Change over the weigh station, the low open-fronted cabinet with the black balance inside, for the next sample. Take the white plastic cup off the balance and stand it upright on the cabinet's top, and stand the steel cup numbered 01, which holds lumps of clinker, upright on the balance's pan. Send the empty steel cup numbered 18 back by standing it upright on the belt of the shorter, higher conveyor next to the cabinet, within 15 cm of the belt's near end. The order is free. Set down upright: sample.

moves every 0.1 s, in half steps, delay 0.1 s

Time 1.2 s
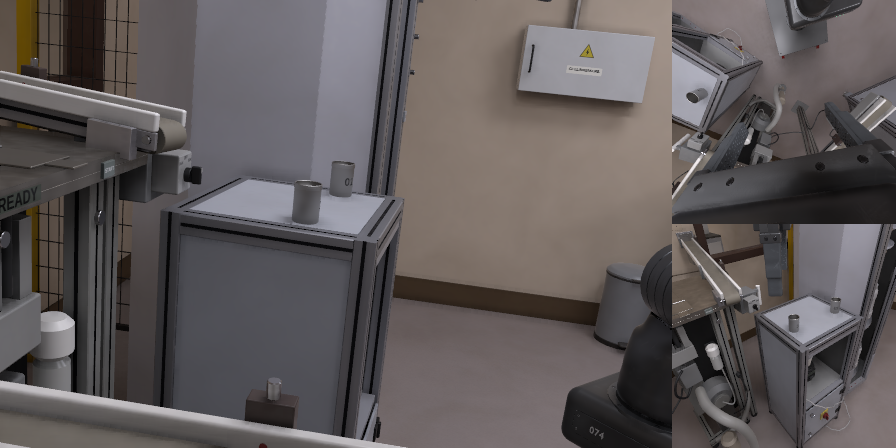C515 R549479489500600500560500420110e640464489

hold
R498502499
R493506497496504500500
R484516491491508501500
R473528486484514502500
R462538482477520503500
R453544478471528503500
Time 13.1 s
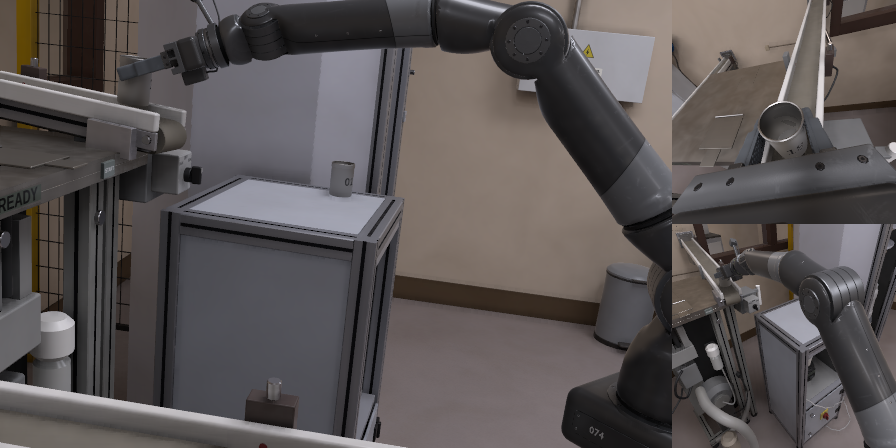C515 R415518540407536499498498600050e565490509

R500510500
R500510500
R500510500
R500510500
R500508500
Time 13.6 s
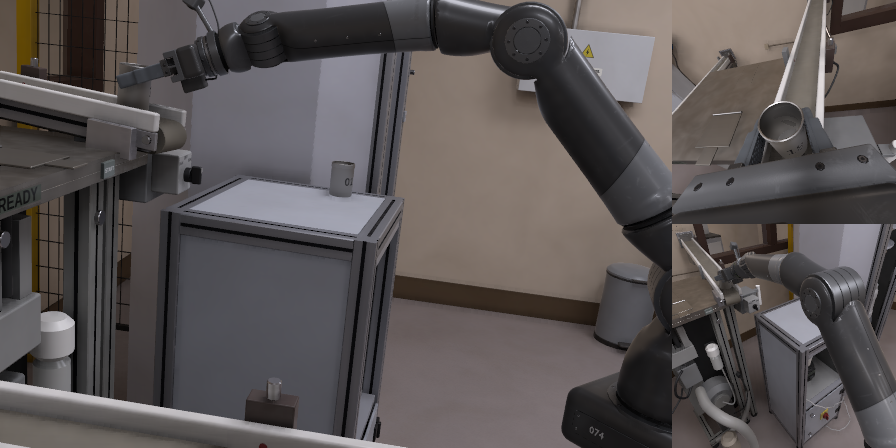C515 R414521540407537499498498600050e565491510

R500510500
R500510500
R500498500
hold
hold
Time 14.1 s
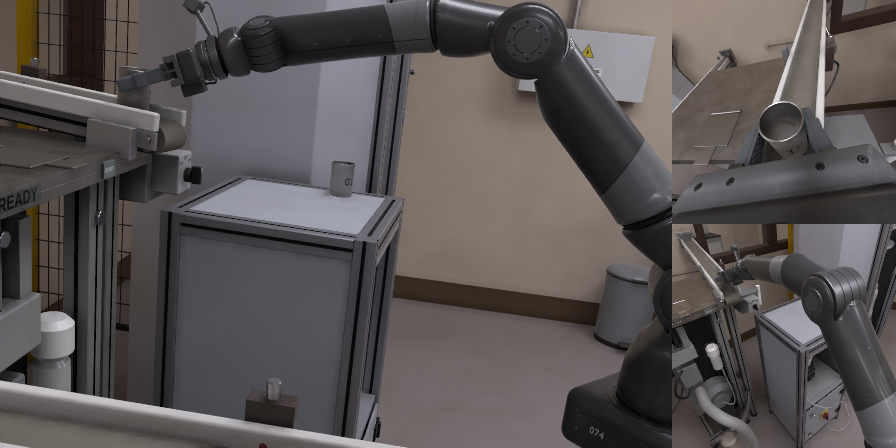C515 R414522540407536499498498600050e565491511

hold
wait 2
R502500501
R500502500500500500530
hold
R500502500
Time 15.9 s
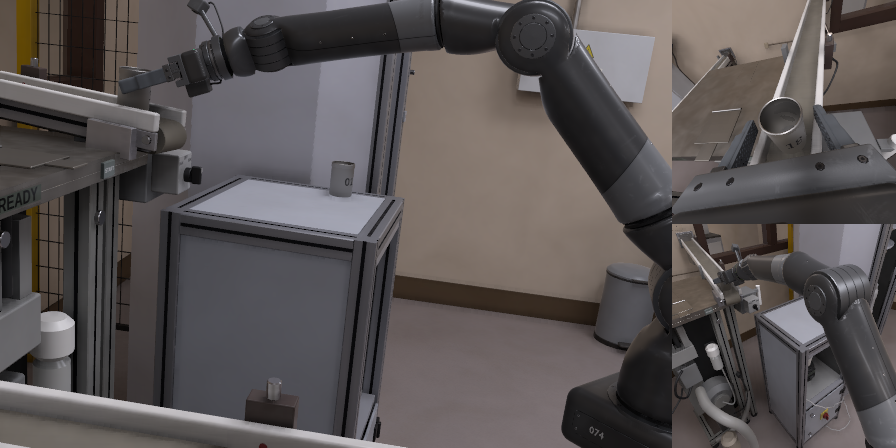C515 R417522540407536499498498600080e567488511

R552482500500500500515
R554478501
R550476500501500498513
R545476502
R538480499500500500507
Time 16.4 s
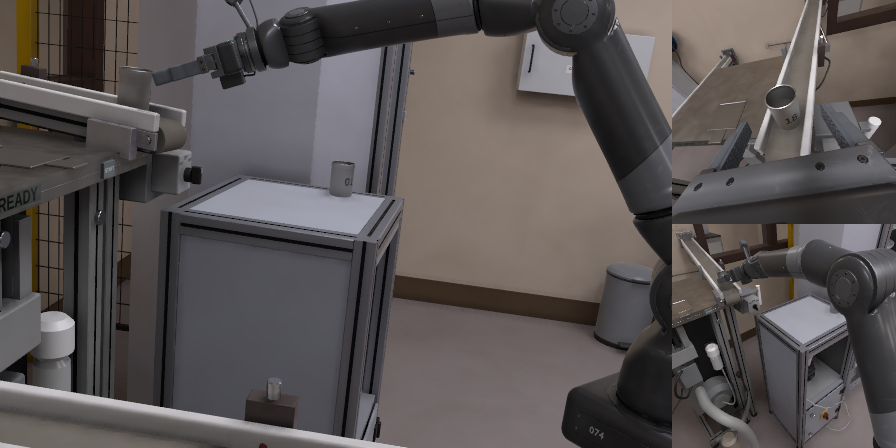C515 R431517541407536500499498600103e580480510

R526486500
R514490502
R506496501
hold
hold
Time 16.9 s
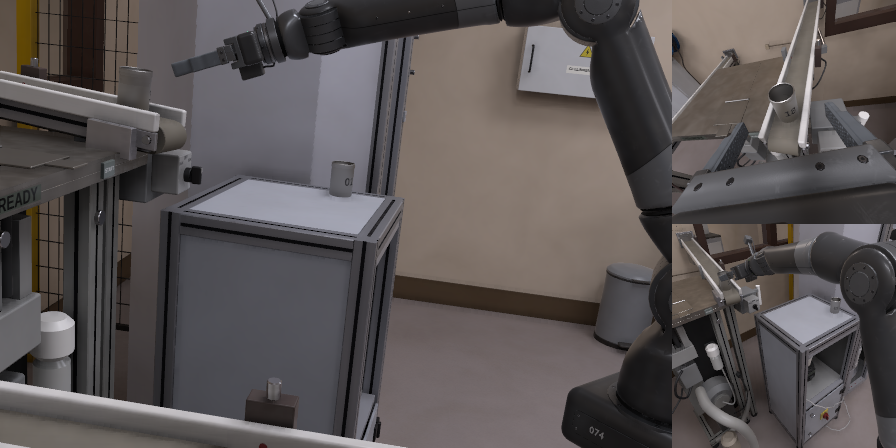C515 R437514541407536500499498600110e586476509

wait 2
R504504506
R513512516499500497500
R521522527
R531530535498500495500
R539540545496502494500
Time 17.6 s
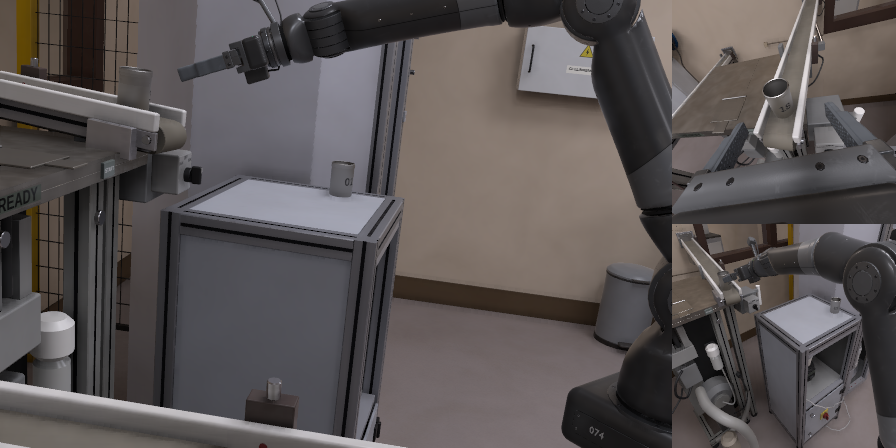C515 R440517545407538500499498600110e588476511

R550546552496502494500
R561552556496502494500
R568554560496502494500
R576558561495504496500e537494526
R586562563495504496500
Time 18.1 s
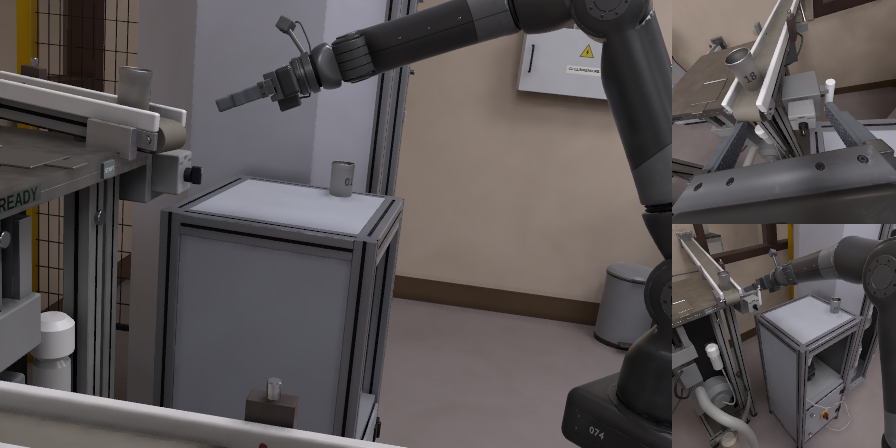C515 R454529558409542500501502600110e593475515

R594560560494504498500e543492523
R598558555496506500500
R604558553496508500500e546492515
R605556549497510501500e548492514
R608552546499512502500e548492510
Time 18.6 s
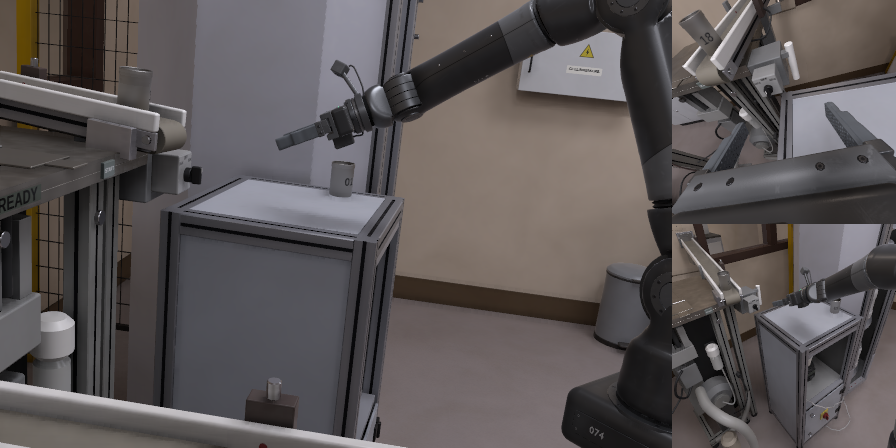C515 R480545573410543503506506600110e605472520

R608548537498512504500
R607548535498514504500e542492503
R605544530501514503500e544494504
R605540525503516503500e540494498
R598538520503516503500e535494493
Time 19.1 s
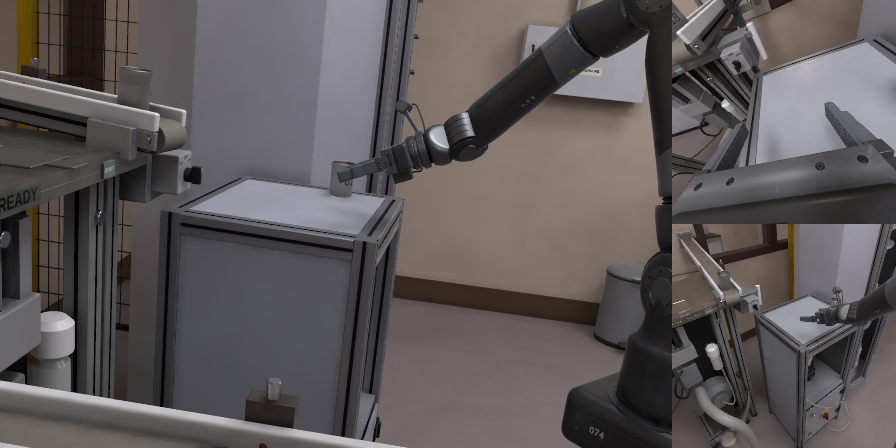C515 R509558584410540514519507598110e617470522

R591534515504516502500e532494492
R584530512504516500500e528494490
R577528509504516500500
R569526506504516500500e521496492
R559520504504514500500
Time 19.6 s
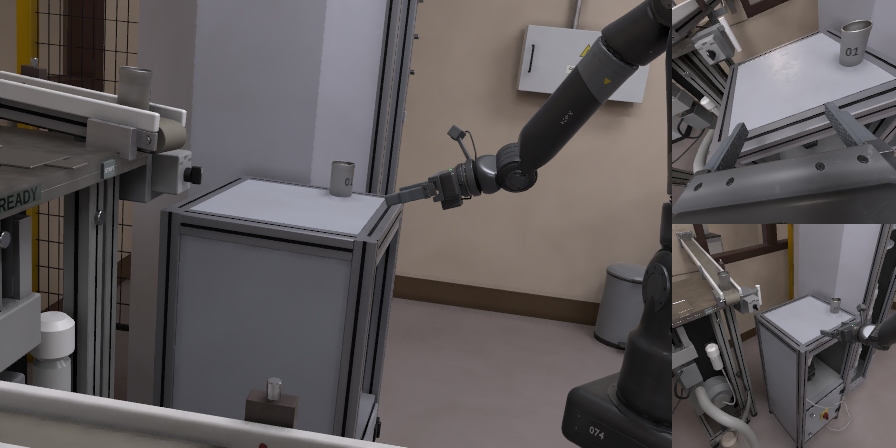C515 R534567588412538530533504594110e625468519

R549516503504510500500e516498494
R537514500503508497500
R526510500501506498500
R513504499
R504502500500502500500
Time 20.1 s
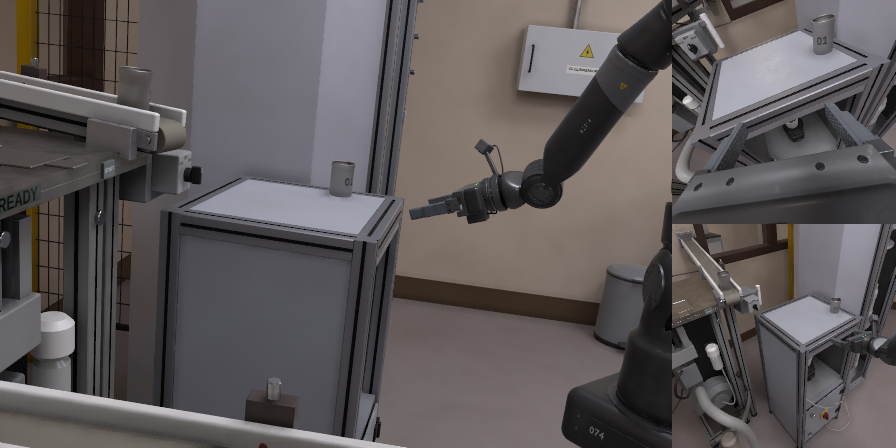C515 R546572588416537539542500591110e629468517

hold
hold
hold
R499506502
R501516503
R501532503e508514543
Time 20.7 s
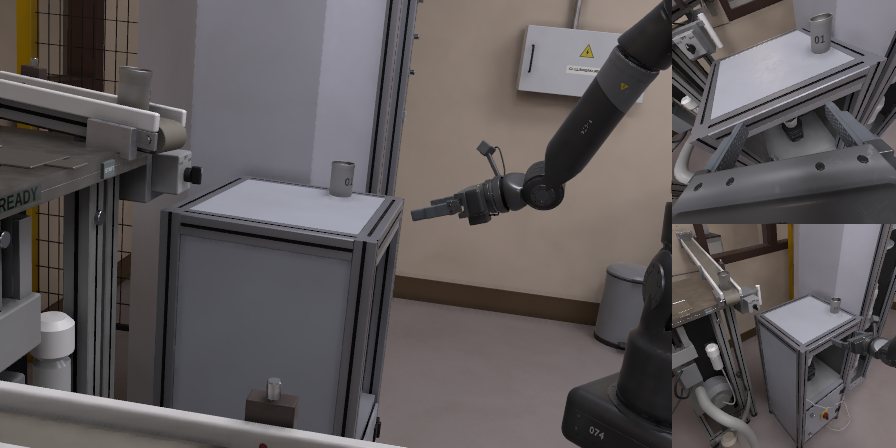C515 R546573588416537540543500590110e629468518

R501546503
R500560504
R500570504
R501576507
R501576507e497550588
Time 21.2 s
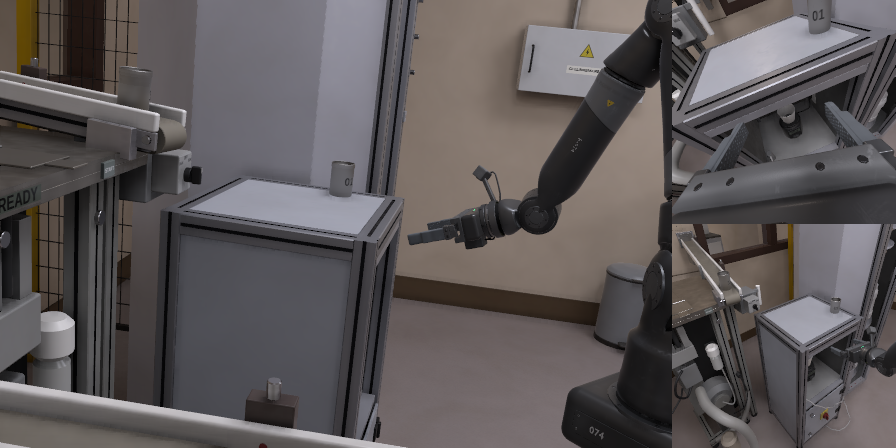C515 R547588590416537540543500590110e628477539

R502574505
R502574505
R500574504500498500500e492560575
R500574504
R496574505
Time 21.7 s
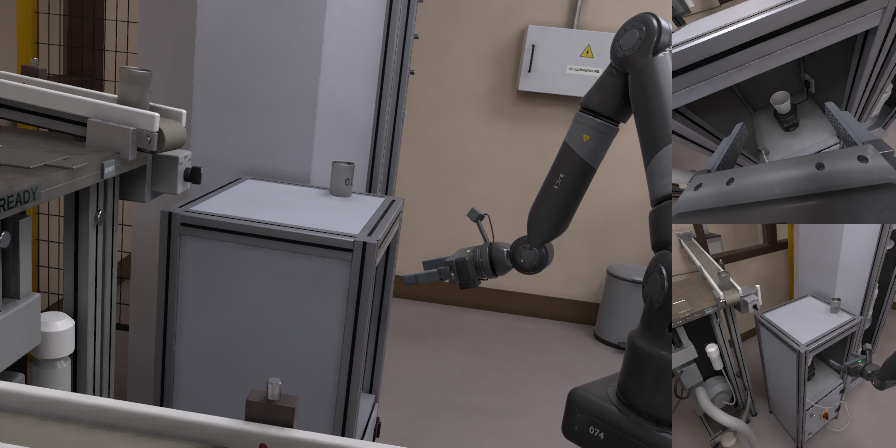C515 R547607591416537539542500591110e627490557

R489576506502498501500e488576569
R483576508502496501500
R479574508
R473566506499498502500
R469556506499496502500e480564537
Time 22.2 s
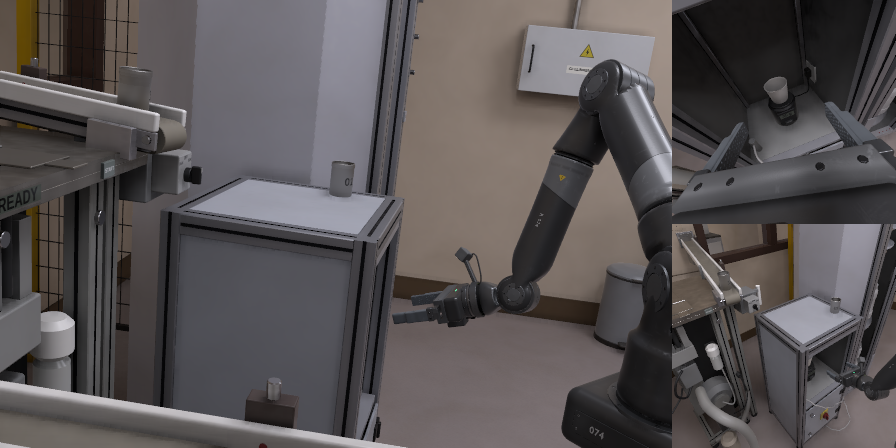C515 R543627593415536538540499592110e622510575

R457548510
R445544511502498501500
R436538512501496503500
R431532514
R428528515500498500500e461538509
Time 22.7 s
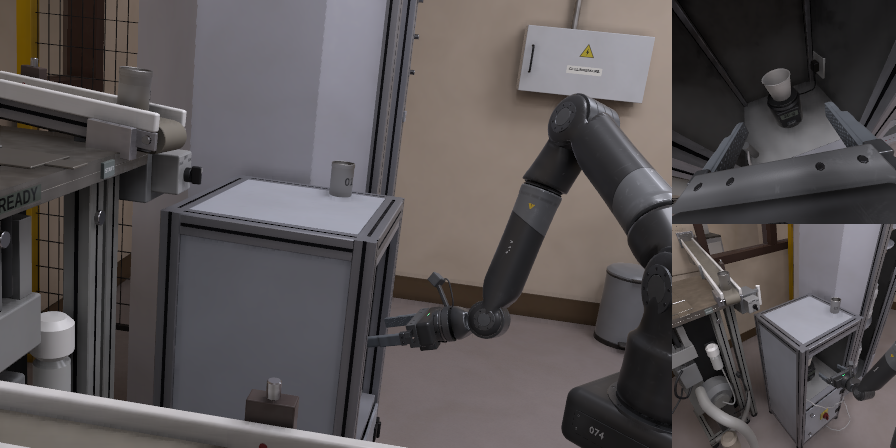C515 R530641596413534535537500593110e613525582

R431524514500498500500
R434520517500498500500
R433518519500498500500
R438514517
R448510515
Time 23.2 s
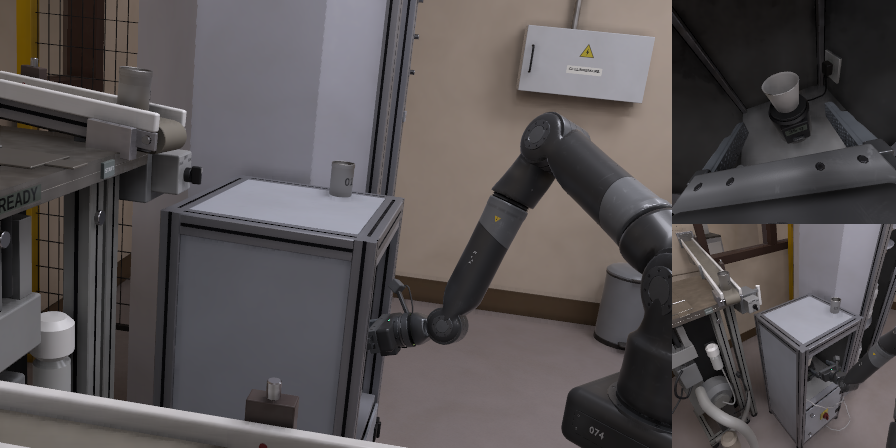C515 R511647600412534533535500594110e602534583

R465504511
R480500507
R490500502
R497500501500498500500e506504502
hold
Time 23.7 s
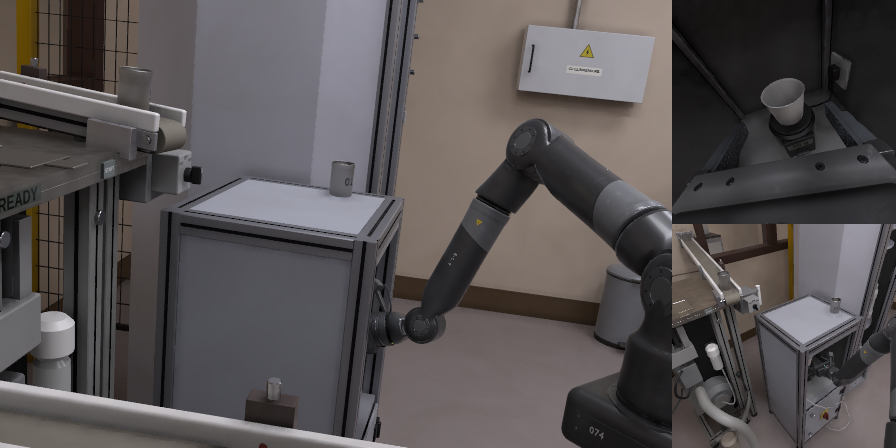C515 R503649603412534533535500594110e597537582

hold
hold
hold
R497502501
R495504502
R487508505
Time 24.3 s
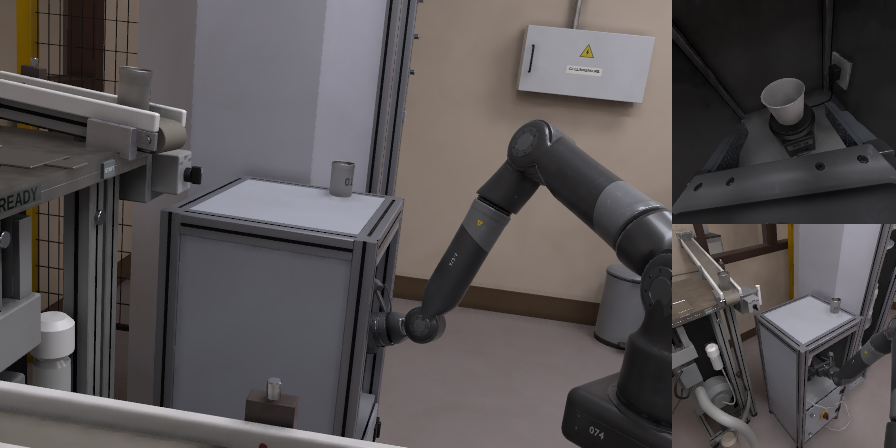C515 R502649603412534532534500594110e598538583

R482510507
R476514509500502500500
R473516512
R469518511
R468516513
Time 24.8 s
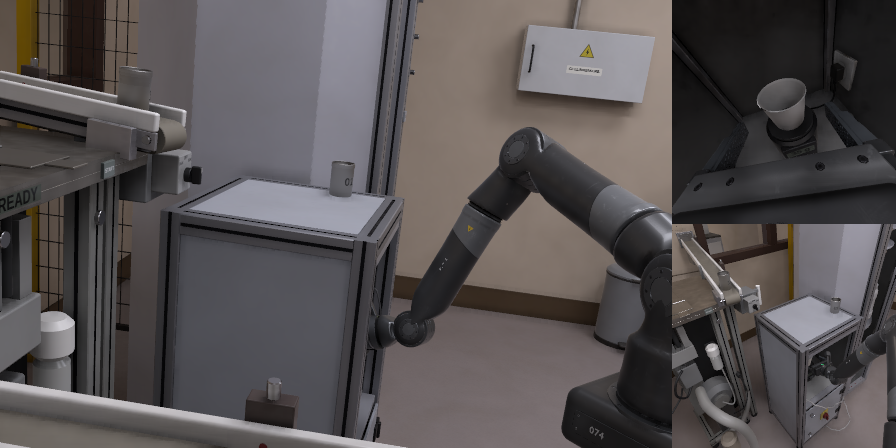C515 R497652605412534533535500594110e594542583

R468516513e485524500
R468514513
R469514511
R469514511
R468512513
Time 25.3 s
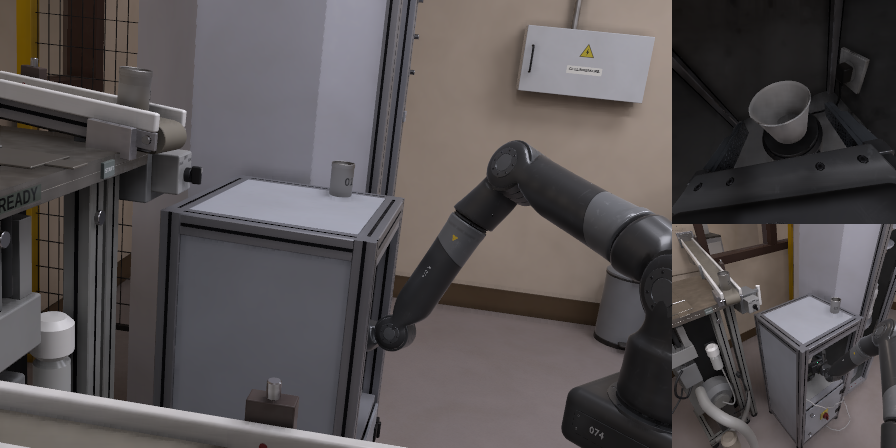C515 R488657609412534533535500594110e588550582

R468512513
R471508512
R476506509
R485506504
R489502504
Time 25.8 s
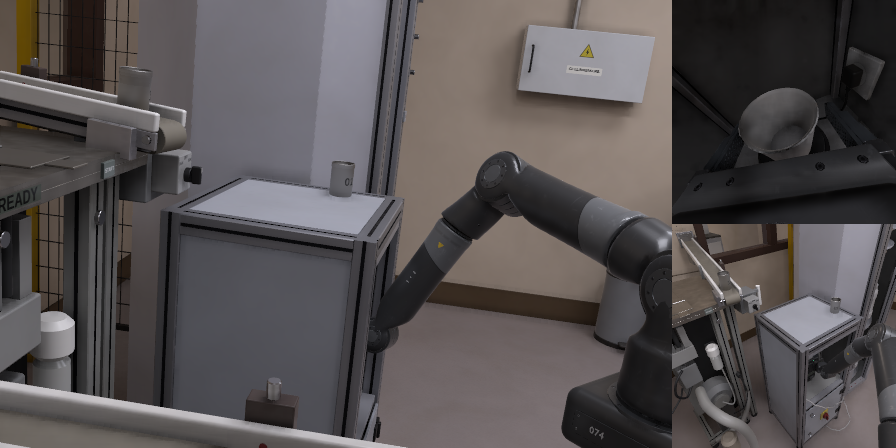C515 R480660612412534533535500594110e584554581

R495500502
Re504502502
R502500501501500498497
hold
R500498500500500500500
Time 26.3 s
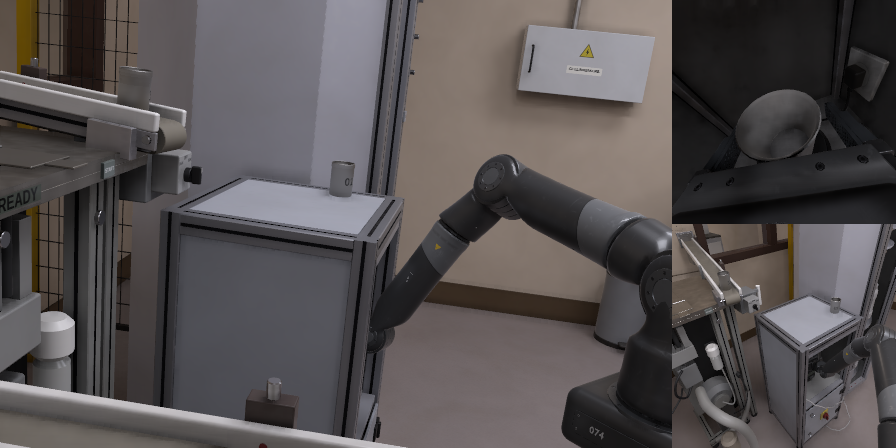C515 R479660612412534533535500594110e584555581

hold
R500500500500500500497
hold
R500500500500500500497
hold
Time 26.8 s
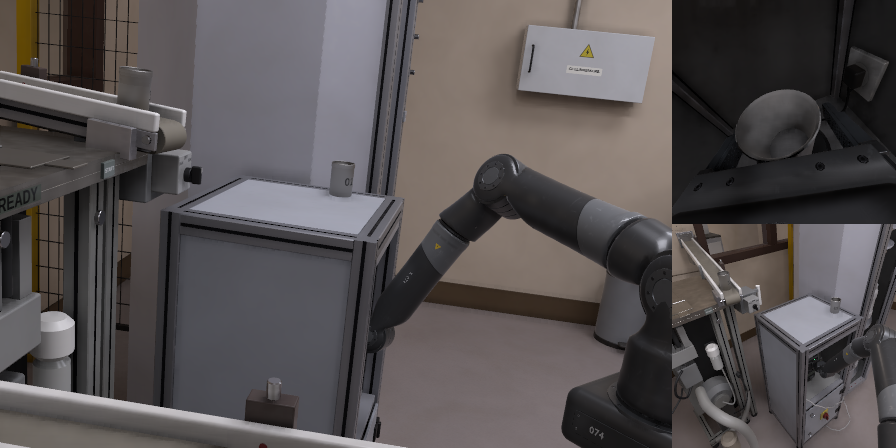C515 R479660612412535533535500594104e584555581

R500498500500500500497
hold
R500500500500500500497
hold
R500500500500500500497
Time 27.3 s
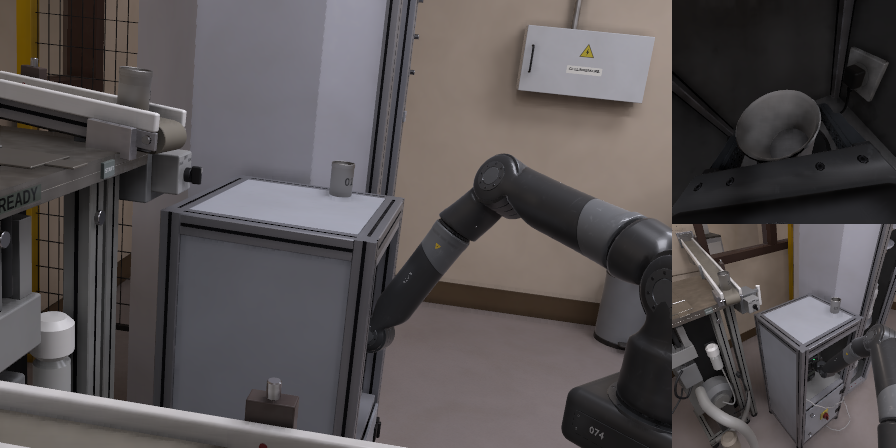C515 R479660612412535533535500594095e584555581

hold
R500498500500500500497
hold
R500500500500500500497
hold
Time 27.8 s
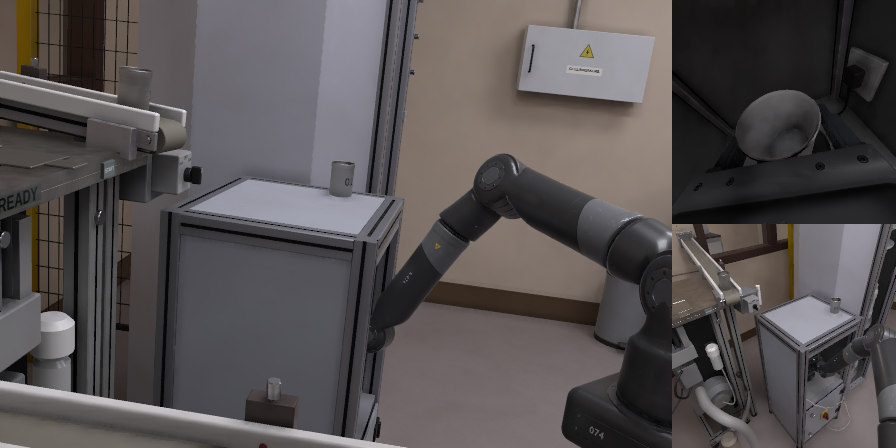C515 R479660612412535533535500594089e584555581

R500500500500500500497
hold
R500498500500500500497
hold
R500500500500500500497
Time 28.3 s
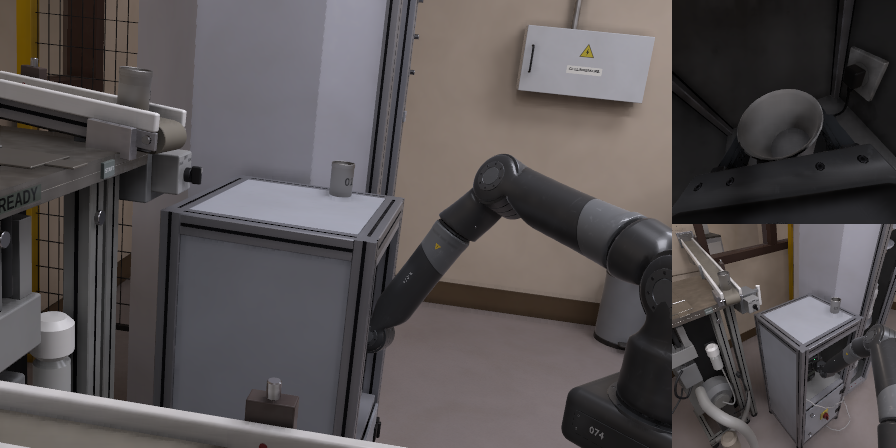C515 R479660612412535533535500594080e584555581

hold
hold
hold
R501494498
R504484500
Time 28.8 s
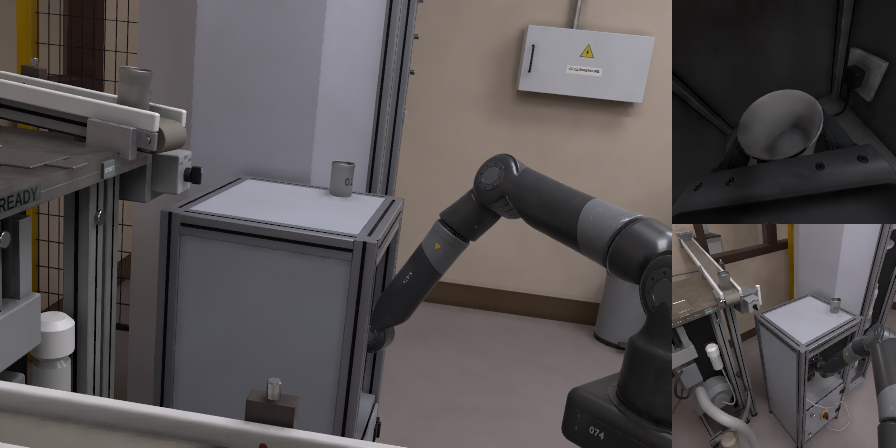C515 R479660612412534533535500594079e584555581

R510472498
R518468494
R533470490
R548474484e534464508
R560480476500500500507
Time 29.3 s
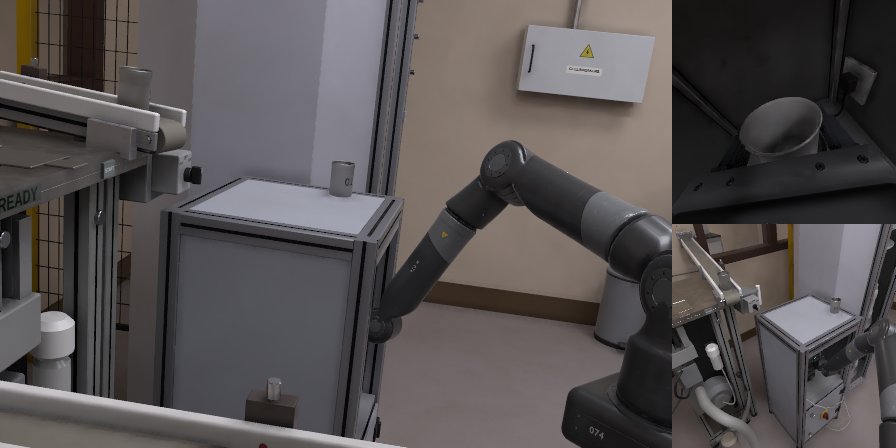C515 R484654611412535533535500594081e587547581

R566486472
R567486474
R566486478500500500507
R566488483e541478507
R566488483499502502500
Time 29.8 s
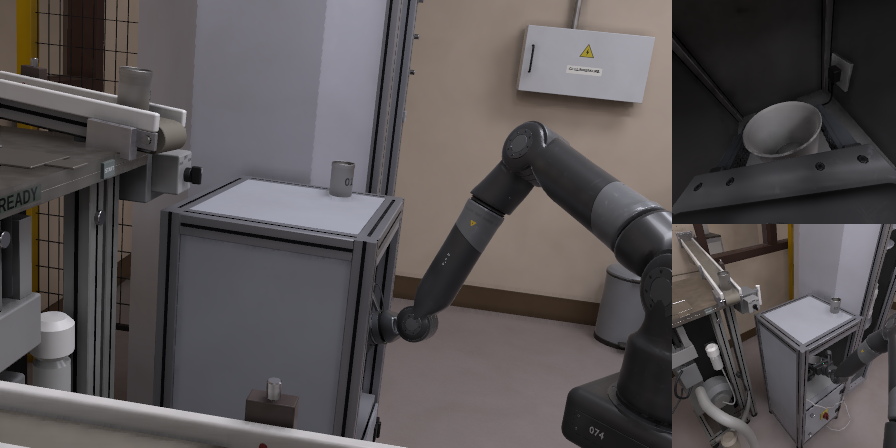C515 R501649604412535533535500594083e596538582

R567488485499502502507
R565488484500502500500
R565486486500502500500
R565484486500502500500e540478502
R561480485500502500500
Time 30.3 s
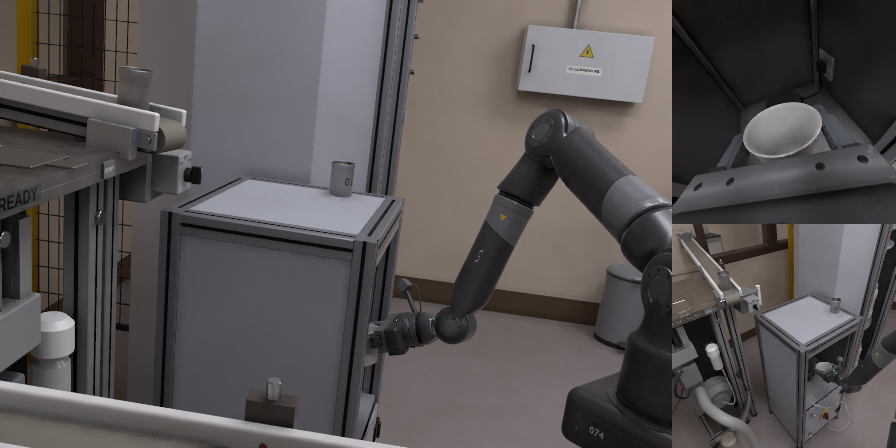C515 R519646600413535535537500593082e606531583

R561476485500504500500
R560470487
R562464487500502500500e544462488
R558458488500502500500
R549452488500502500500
